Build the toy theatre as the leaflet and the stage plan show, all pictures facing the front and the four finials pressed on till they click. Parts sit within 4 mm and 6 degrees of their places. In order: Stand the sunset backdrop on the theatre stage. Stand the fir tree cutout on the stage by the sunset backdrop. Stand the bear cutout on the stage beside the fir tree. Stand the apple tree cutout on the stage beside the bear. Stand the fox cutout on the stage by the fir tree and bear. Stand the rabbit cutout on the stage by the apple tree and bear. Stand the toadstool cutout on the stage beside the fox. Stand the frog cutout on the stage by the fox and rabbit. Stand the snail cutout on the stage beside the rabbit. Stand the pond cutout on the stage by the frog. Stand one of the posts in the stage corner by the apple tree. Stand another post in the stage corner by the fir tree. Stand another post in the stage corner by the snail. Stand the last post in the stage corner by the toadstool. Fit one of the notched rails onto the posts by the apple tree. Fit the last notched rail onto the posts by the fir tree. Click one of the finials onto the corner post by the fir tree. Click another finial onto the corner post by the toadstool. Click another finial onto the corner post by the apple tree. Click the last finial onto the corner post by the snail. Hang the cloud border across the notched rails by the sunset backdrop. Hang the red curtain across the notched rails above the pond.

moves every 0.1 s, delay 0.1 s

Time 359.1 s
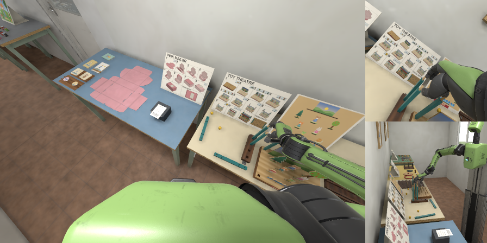C559 R612644316510598519547478585038t516543623i521594625m504598625r491533567e621566227

R500503500e500504500
R499511500e500512499
R499519500e499522498
R500524500e497531495
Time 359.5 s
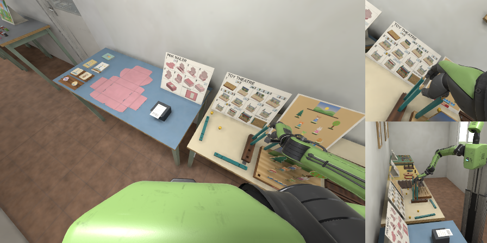C559 R612645316510598519547478585038t516543623i521594625m504598625r491533567e621566227

R500526501e495536492
R500525501e497531495
R500519501e503514505
R500510501e506499510
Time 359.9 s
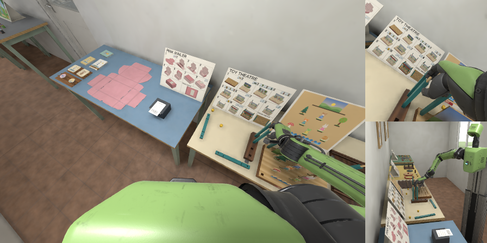C559 R612646316511598520547478585038t516543623i521594625m504598625r491533567e620570225

hold
hold
hold
hold
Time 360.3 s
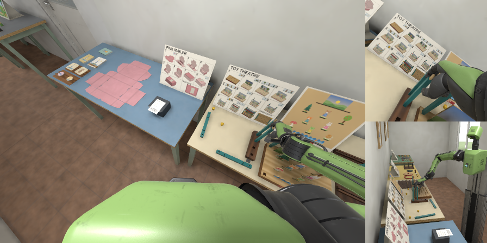C559 R612644316510598519547478585038t516543623i521594625m504598625r491533567e621566227

Rt502508497i500497501
Rt504517491i500486500
Ri500486500
Rt502511493i500487500
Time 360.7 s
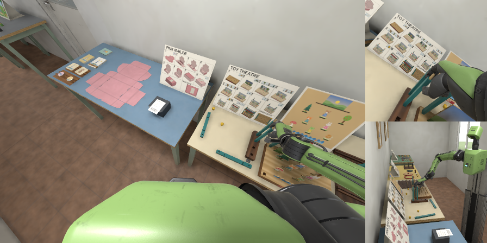C559 R612644316510598519547478585029t517550620i521590626m504598625r491533567e621566227

Rt501505496i500490500
Rt501508495
Rt502511493i500490500
Rt503514491
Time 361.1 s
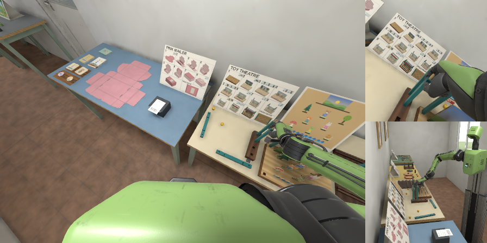C559 R612644316510598519547478585017t519558615i522581626m504598625r491533567e621566227

Rt503515490
Rt503515489
Rt503514490
hold
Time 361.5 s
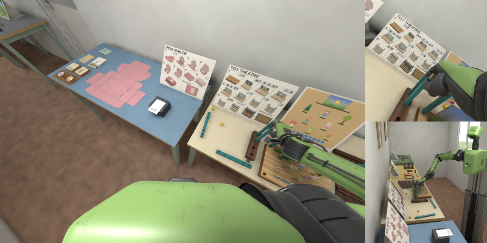C559 R612644316510598519547478585015t520561614i522583626m504598625r491533567e621566227

R499499500
R499494500e500495500
R499487500e500488499
R500480500e500480501
R500478499e500478500
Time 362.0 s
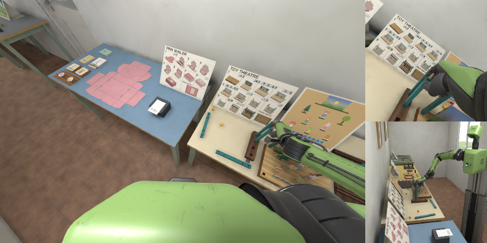C559 R612644316510598519547478585014t520562614i522583626m504598625r491533567e621566227

R500482499e499484498
R500491500e499494497
hold
hold
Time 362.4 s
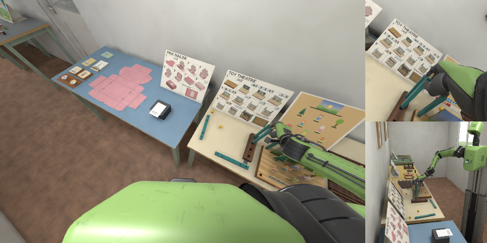C559 R612645316511598519547478585014t520562614i522583626m504598625r491533567e621566227

R505494503501504497500
R511488505502508495500
R517481508503512493500
R521476509504514491500
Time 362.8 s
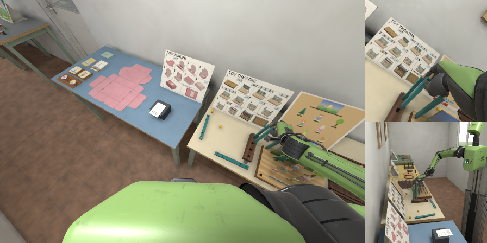C559 R615642317515597520551476582014t520562614i522583626m504598625r491533567e621567227

R523473510504516491500
R522471510504517492500
R521470508504517493500
R521468507504518494500
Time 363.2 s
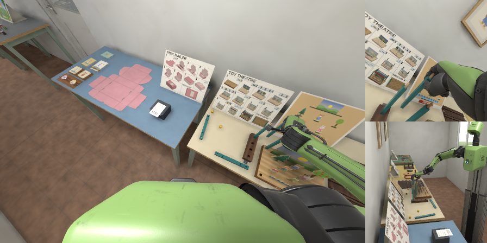C559 R624632320530593520564465568014t520562614i522583626m504598625r491533567e619575227

R521466505503518495500
R520466502503518496500
R519465500503518496500
R518465498502518498500
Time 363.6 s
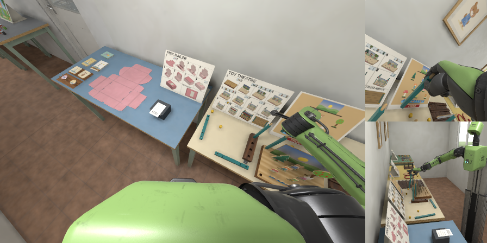C559 R632619322541590515576457548014t520562614i522583626m504598625r491533567e616582233

R515468497502517499500
R512473497502514500500
R509480497501510500500
R506487497500506500500
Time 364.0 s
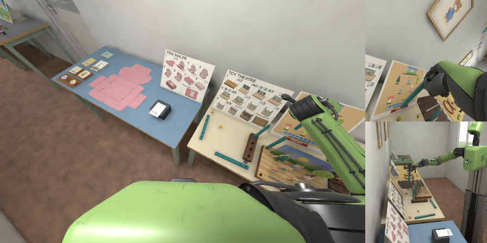C559 R639606322545589507585455527014t520562614i522583626m504598625r491533567e615585240

R503492497500504500500
R502495498
R501497499
R500498499500501499500
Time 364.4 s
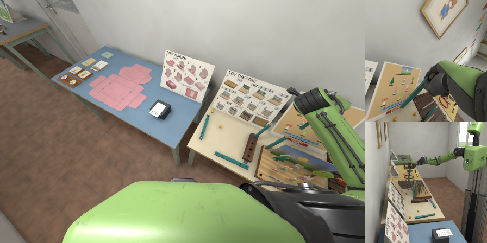C559 R640602321545589504587455521014t520562614i522583626m504598625r491533567e615585243

hold
R500499500
R500500500500500500500
hold
B500500499
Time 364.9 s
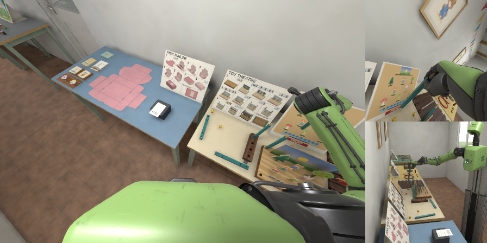C559 R641602321545589504587455521014t520562614i522583626m504598625r491533567e615585243

B500500492
B500500478
B500500462
B500500448
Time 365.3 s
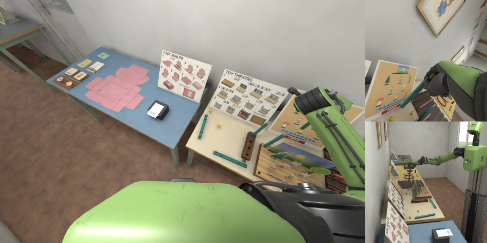C559 R641602320545589504587455521014t520562614i522583626m504598625r491533567e615585244

R501499498 B500500437
B500500429
B500500425
R500500499 B500500425
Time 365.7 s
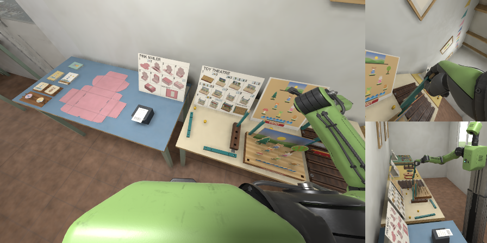C559 R641602320546589504587455520014t520562614i522583626m504598625r491533567e614585246

B500500429
B500500437
R499499500500500500500 B500500449
B500500462
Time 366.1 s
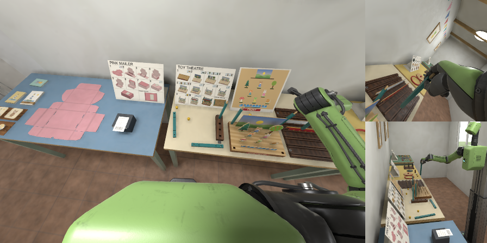C559 R641602320546589504587455520014t520562614i522583626m504598625r491533567e614585245

B500500477
R499499501
R499499502
hold
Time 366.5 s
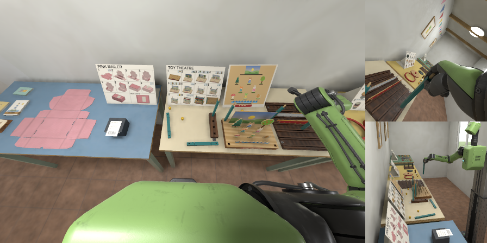C559 R641602321545589504587455520014t520562614i522583626m504598625r491533567e615585243

hold
hold
hold
R501510499500503502500
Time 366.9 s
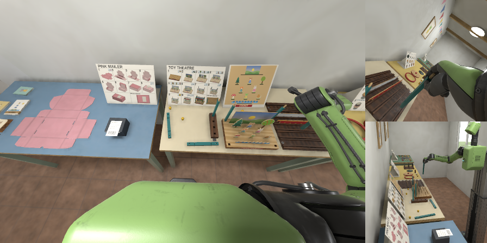C559 R641602321545589504587455521014t520562614i522583626m504598625r491533567e615585243

R503522498501505505500
R505536497502509508500
R506544495502511510500
R504547494501512510500
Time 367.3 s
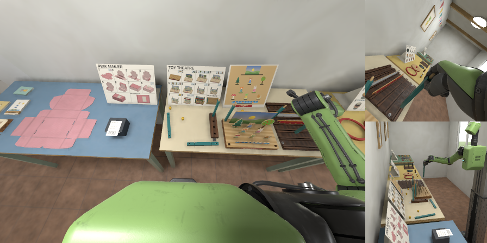C559 R642613320538593502592462511014t520562614i522583626m504598625r491533567e613589243

R503544494501511509500
R502536494501510507500
R501528495501508505500
R501519496501505504500
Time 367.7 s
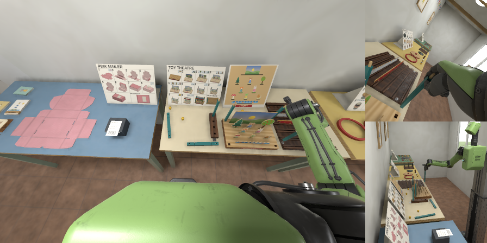C559 R643630317526597499596474497014t520562614i522583626m504598625r491533567e607598245

R500513497500503502500
R500507498500502501500
R500504499500501501500
R500503500
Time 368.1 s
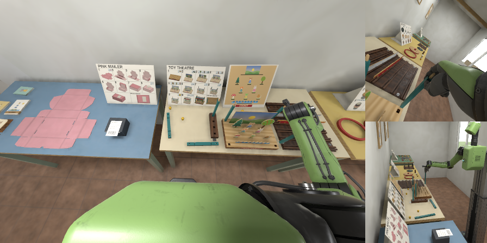C559 R643635316523597498597477492014t520562614i522583626m504598625r491533567e605600245

hold
R500501500500501500500
hold
hold
